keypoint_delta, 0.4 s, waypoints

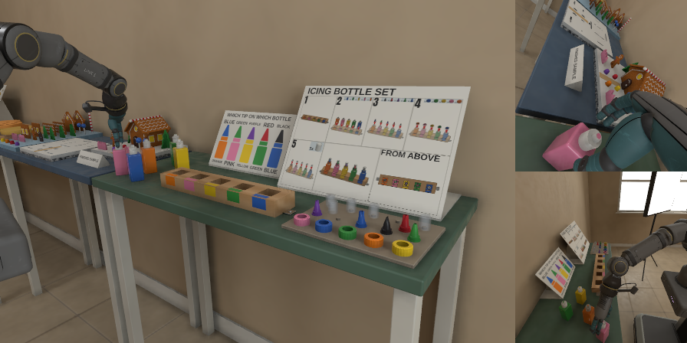R -458 222 1176, 0 100 0, -31 0 95, 57, tips 13 5 105, 18 74 106, 3 74 105. Base. Camera 329, -1 28 96, 100 4 0

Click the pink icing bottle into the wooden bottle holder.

R500534500496501511505501489t500506500i500494500m500491500
